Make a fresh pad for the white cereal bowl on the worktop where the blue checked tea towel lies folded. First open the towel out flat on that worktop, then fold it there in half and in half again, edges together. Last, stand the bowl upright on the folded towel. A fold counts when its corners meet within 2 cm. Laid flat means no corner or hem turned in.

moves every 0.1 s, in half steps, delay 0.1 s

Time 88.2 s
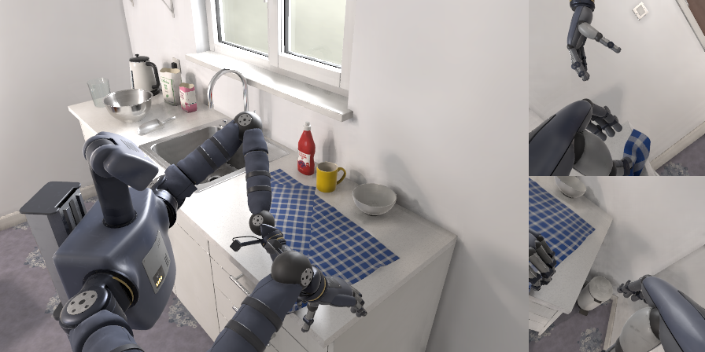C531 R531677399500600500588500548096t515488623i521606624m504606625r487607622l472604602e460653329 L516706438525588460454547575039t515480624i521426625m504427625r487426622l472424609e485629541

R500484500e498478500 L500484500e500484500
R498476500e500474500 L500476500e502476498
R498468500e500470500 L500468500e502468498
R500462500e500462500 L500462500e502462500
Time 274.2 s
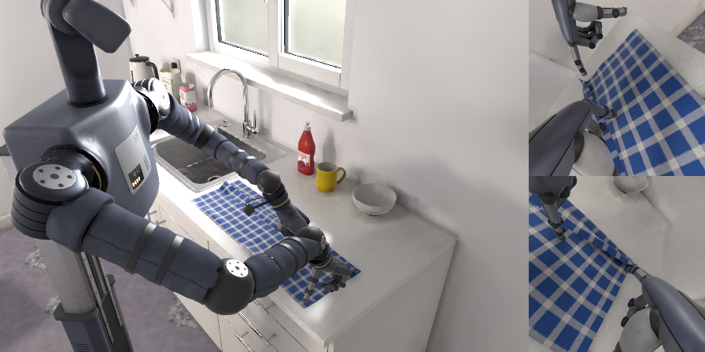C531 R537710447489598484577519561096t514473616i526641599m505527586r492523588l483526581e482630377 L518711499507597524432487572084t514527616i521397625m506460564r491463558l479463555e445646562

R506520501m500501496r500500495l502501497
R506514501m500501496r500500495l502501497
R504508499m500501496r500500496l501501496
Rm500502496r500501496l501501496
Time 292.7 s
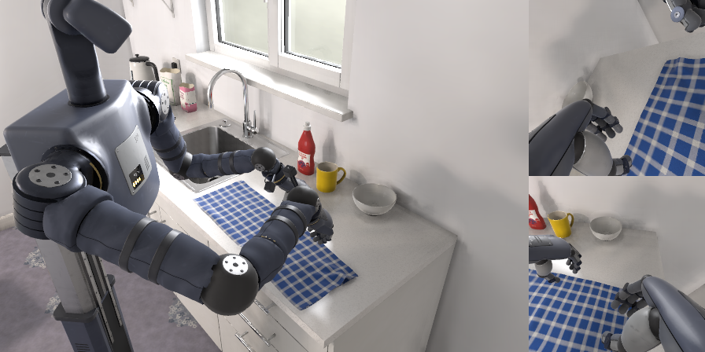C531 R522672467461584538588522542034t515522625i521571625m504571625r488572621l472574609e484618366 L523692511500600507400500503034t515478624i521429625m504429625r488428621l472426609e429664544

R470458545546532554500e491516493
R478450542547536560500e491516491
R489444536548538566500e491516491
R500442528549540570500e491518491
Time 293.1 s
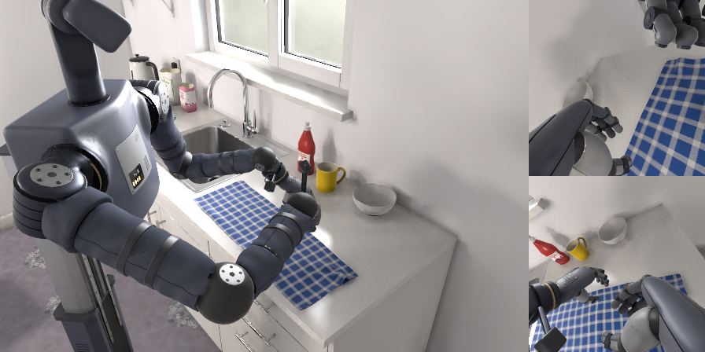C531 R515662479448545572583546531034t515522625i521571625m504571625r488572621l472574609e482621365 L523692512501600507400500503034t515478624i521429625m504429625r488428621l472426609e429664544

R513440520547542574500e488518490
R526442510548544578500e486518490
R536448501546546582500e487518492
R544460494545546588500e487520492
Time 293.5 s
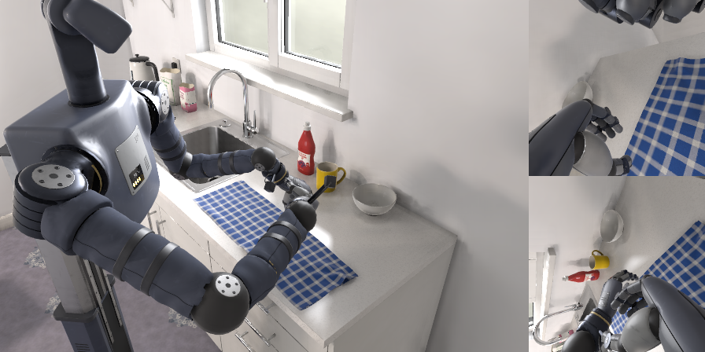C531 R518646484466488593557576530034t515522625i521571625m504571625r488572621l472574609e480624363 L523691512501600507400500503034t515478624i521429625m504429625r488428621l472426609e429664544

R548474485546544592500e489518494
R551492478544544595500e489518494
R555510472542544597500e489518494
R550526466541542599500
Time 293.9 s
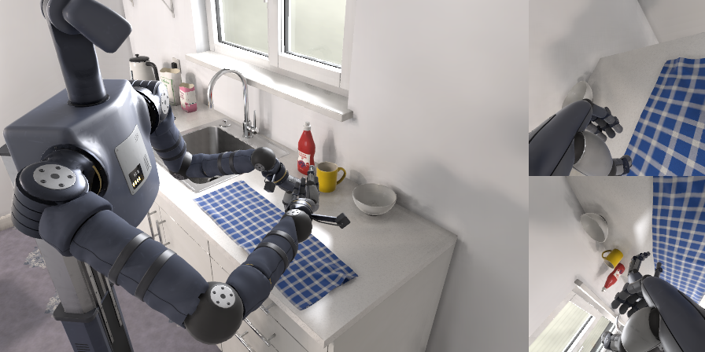C531 R531639481522452585510588547034t515522625i521571625m504571625r488572621l472574609e477628361 L523692511501600507400500503034t515478624i521429625m504429625r488428621l472426609e429664544

R545542461539542599500
R542552457536544596500
R541560452533548590500
R542562443528550583500e490512497
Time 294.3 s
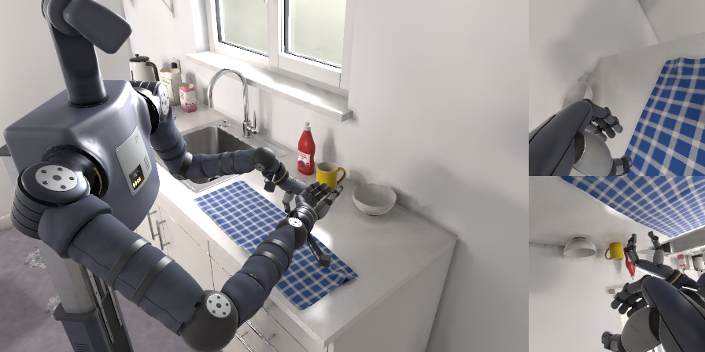C531 R544648472578471555471561573034t515522625i521571625m504571625r488572621l472574609e475631360 L523692511501600507400500503034t515478624i521429625m504429625r488428621l472426609e429665544

R536564440523548577500e490512497
R520570443519546574500e492510497
R505572449519542572500e493508497
R489570455517538572500e493508497
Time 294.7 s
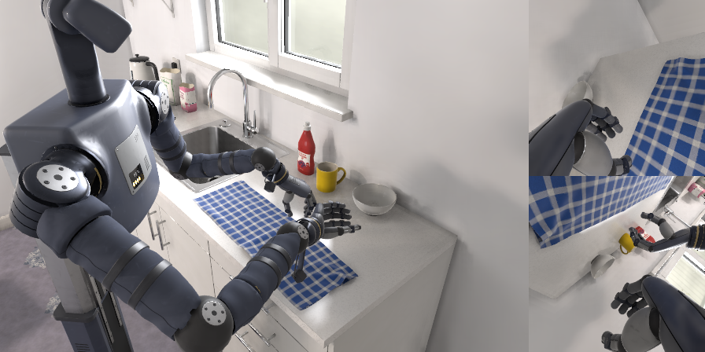C531 R553665458596520520475528593034t515522625i521571625m504571625r488572621l472574609e473633359 L523692512501600507400500503034t515478624i521429625m504429625r488428621l472426609e429664544

R476566463514536571500
R463560471514532567500
R456552476513528563500
R453544481511524559500e494508499
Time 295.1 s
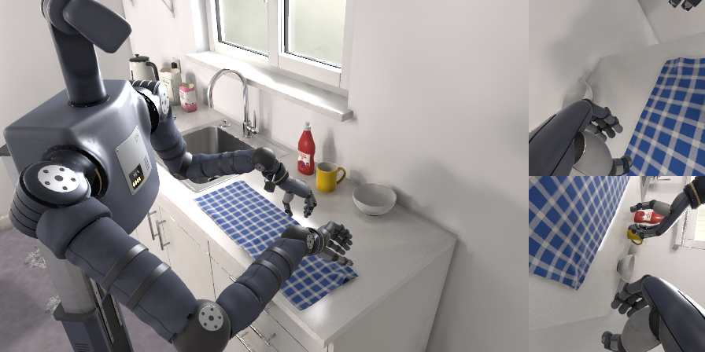C531 R547682448575566501492507599034t515522625i521571625m504571625r488572621l472574609e472635358 L523692511500600507400500503034t515478624i521429625m504429625r488428621l472426609e429664544

R449534485508522555500
R448528491507518549500
R451522495507514546500
R455514496506512542500
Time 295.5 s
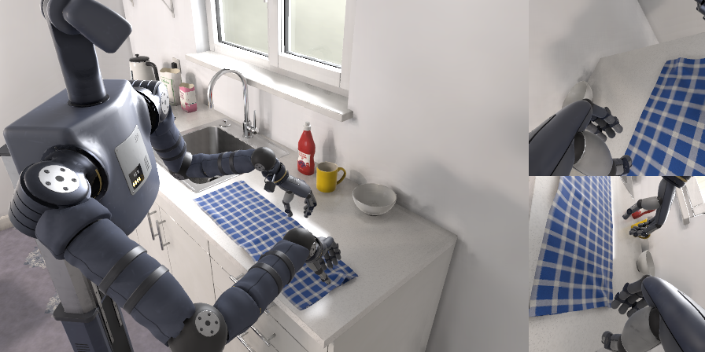C531 R535691445541591496508501600034t515522625i521571625m504571625r488572621l472574609e471636358 L523692511501600507400500503034t515478624i521429625m504429625r488428621l472426609e429664544

R459508498505510536500
R465506499504508530500
R472504500503506524500
R478500501503504518500
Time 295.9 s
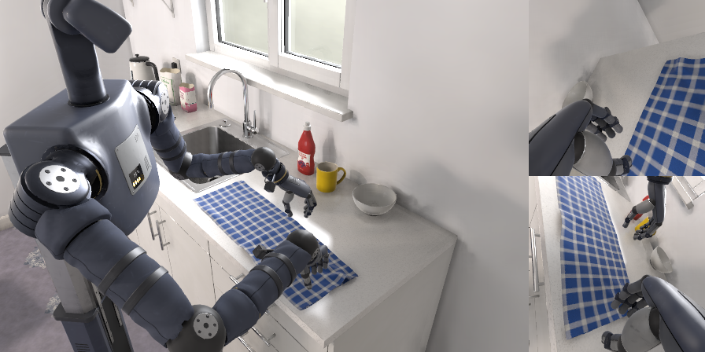C531 R524694444514599498516500599034t515522625i521571625m504571625r488572621l472574609e470637358 L523692511501600507400500503034t515478624i521429625m504429625r488428621l472426609e429664544

R484500500502504512500
R492500499501502508500
hold
hold
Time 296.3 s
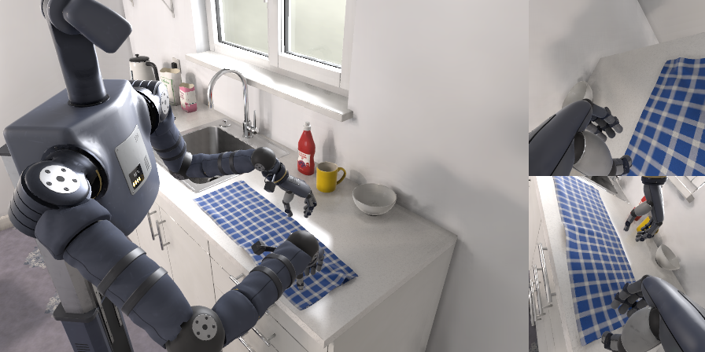C531 R520694444504600499518500598034t515522625i521571625m504571625r488572621l472574609e470637358 L523692512501600507400500503034t515478624i521429625m504429625r488428621l472426609e429664544

R500500500 L502500498
R500502500 L507500491
R500506500 L515500480500502500500
R500510500 L525502466500504500500
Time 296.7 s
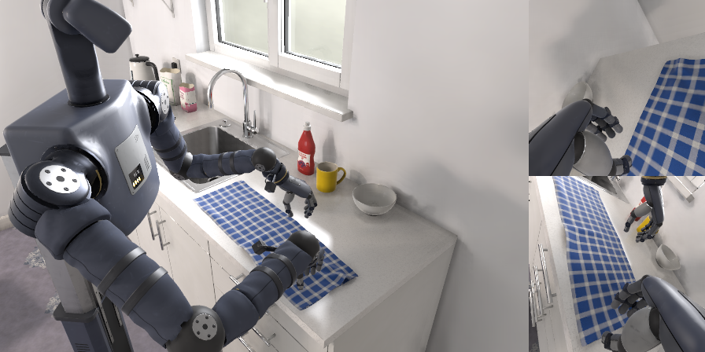C531 R520694444503600499518500598034t515522625i521571625m504571625r488572621l472574609e470637358 L524692511500600507400500503034t515478624i521429625m504429625r488428621l472426609e430665543

R500512498 L534504457500506500500
R500516498 L539506448498506500500
R502518498 L542510443498508500500
R500520500 L542512441498508500500
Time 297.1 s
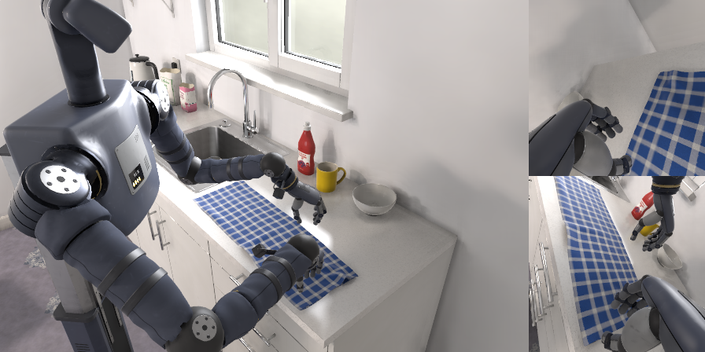C531 R520697444503600499518500598034t515522625i521571625m504571625r488572621l472574609e469638358 L531693502500600506400500507034t515478624i521429625m504429625r488428621l472426609e438666537

R500522500 L540512442498508498500
R500522500 L538516442498508498500
R498522502 L538522440498508500500
R498524502 L538524440498508500500
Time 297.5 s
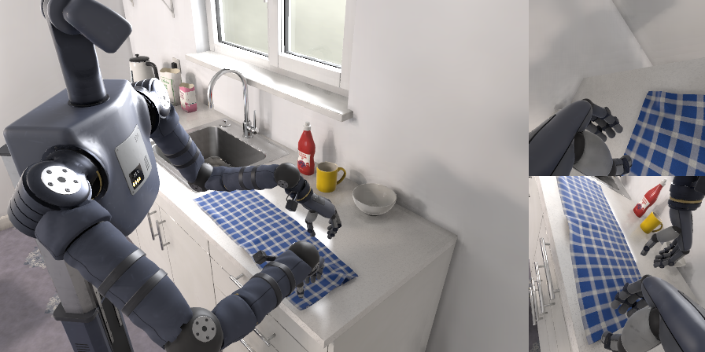C531 R520702444503600499518500598034t515522625i521571625m504571625r488572621l472574609e468640359 L540696489501600505401500513034t515478624i521429625m504429625r488428621l472426609e448667528

R500526502 L540524444498508498500
R500524500 L537534448
R498524498 L532544453
R498520498 L523542460
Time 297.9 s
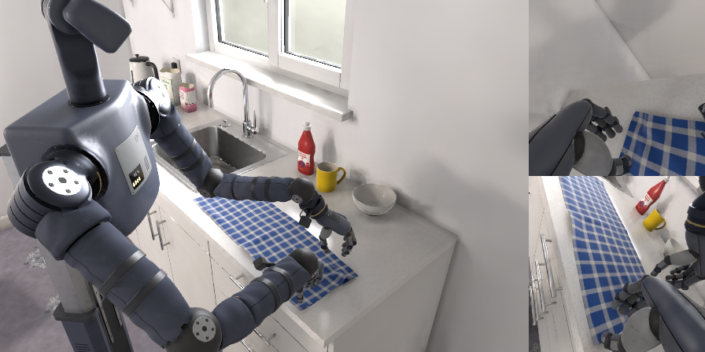C531 R520707444503600499518500598034t515522625i521571625m504571625r488572621l472574609e467643361 L549702476501600504402500518034t515478624i521429625m504429625r488428621l472426609e456666518

R498516500 L516536469e518494485
R498512502 L510528482e516492502
R498508502 L507516493e513492506
L502508498
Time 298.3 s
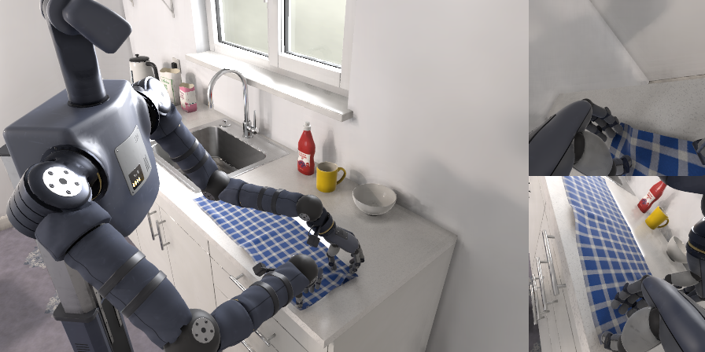C531 R520711444503600499518500598034t515522625i521571625m504571625r488572621l472574609e467644362 L553710469501600504402500518034t515478624i521429625m504429625r488428621l472426609e460665514

hold
hold
hold
R500506500 L502504500
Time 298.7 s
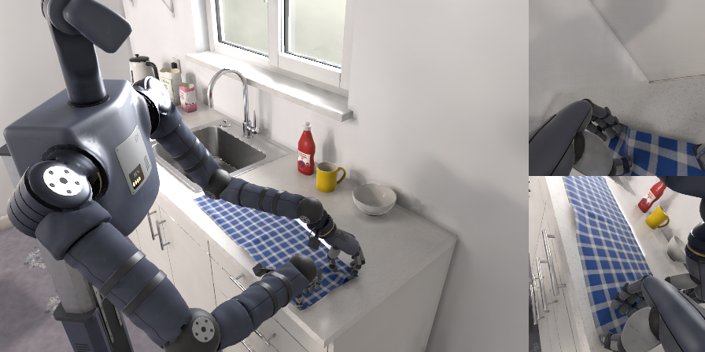C531 R520711444503600499518500598034t515522625i521571625m504571625r488572621l472574609e466644363 L553711469501600504402500518034t515478624i521429625m504429625r488428621l472426609e461665515

R500512502 L502510500
R500512502 L500510498
R500508500 L500506498
Rt500501499 L498504500
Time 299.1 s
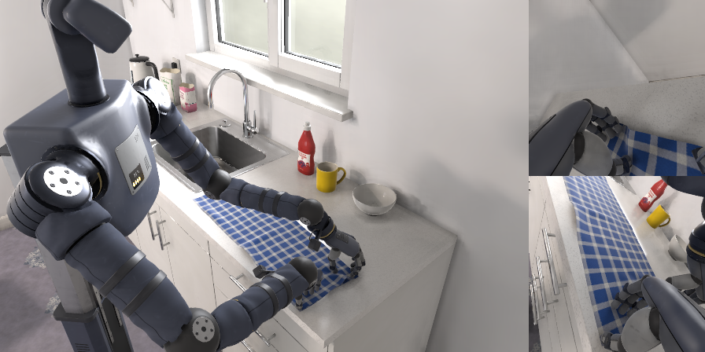C531 R520713445503600499518500598035t515522625i521571625m504571625r488572621l472574609e466645363 L554713469501600503402500518034t515478624i521429625m504429625r488428621l472426609e461665514

hold
R500506500
hold
Ri500500501
Rt500503500m500499500r500495500l500495500 Lm499500500
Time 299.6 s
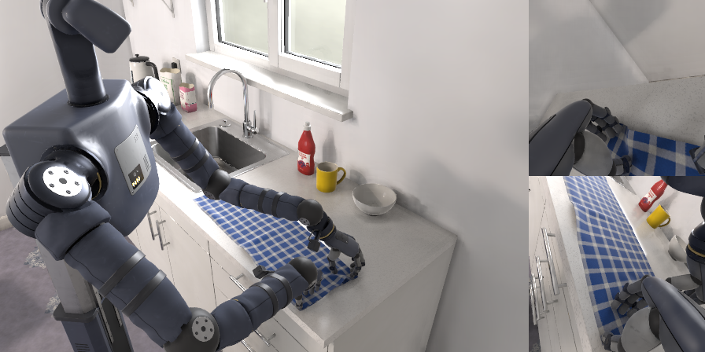C531 R520713445504600499518500598034t515522624i521571625m504571625r488572621l472574609e466645364 L553713468501600503402501518034t515478624i521429625m504429625r488428621l472426609e461665514

R500506498t501507499i500498500m500498500 L502506502
R500508498r500495500l500495500
Rt500503500r500497500l500497500
Rr500498500
Rt499498501
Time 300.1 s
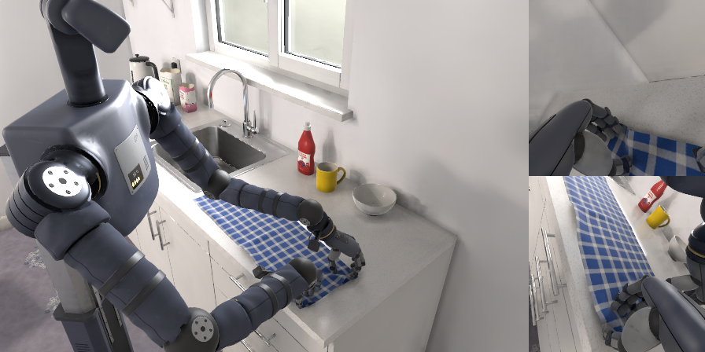C531 R520713445504600500518499598026t516528624i521569625m504569625r488565621l472567609e466645364 L554713468502600503402501518034t515478624i521429625m503429625r488428621l472426609e461665514

Rm500499500r500498500l500499500 Lm501500501
Rt500501500i500498500m500498500l500498500 Lt500495500i500504500m501505500r500505500l500505500
Rt500506499i500496500m500497500
Rt500509498i500494499m500497499 Lt500495500m500505500l500505500
Rm500497499r500499500l500499500 Lt500496500i500504500m500505500r500505500l500505500
Rt500506498i500495499m500497499r500498500l500498500 Lt500496500i500504500m500505500r500505500l500505500
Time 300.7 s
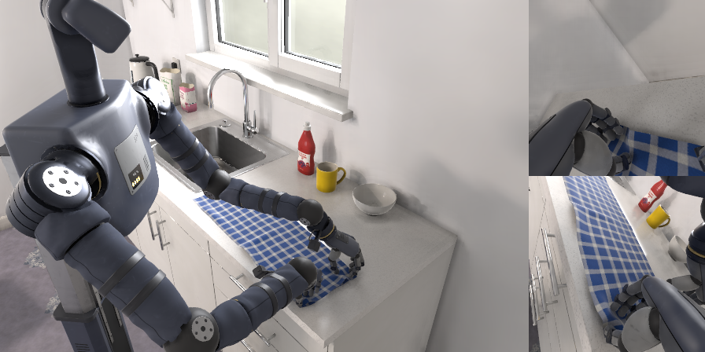C531 R520713445504600500518500598019t516532623i521566625m504567625r488564621l472565610e466645364 L554713469502600503402501518026t515474624i521432625m504433625r488433621l472431609e461665514

Rt500503499 Lt500496500m500505500l501505500
Rt500502500r500498500 Lt499495500i500504500m500505500r500505500l501506500
Ri500497499m500499500l500499500 Lt499495500i500504500m500505500r500505500l500505500
Rt500502500m500499500 Lt499494500m500505500r500505500l500505500
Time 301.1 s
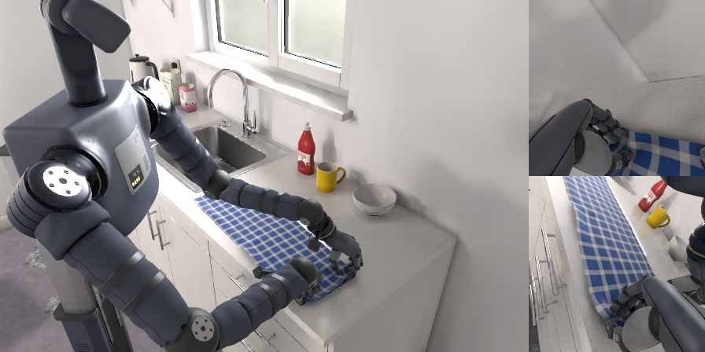C531 R520713445504600500518500598011t516537622i521564624m504564624r488562621l472564609e466645364 L554713469502600503402501518018t516471625i521437625m504439625r488438621l473437609e461665514

Ri500496500m500498501r500499500l500499500 Lt499493499i500504500m500505500r500505500l500505500
Rl500499500 Lt499492499i500503500m500505500r500505500l500505500
Rt500502500m500498500r500498500l500498500 Lt499491499i500503501m500506500r500505500l500505500
Ri500496499m500498499r500498500l500498500 Lt499496499i500503500m500506499r500505500l500506500
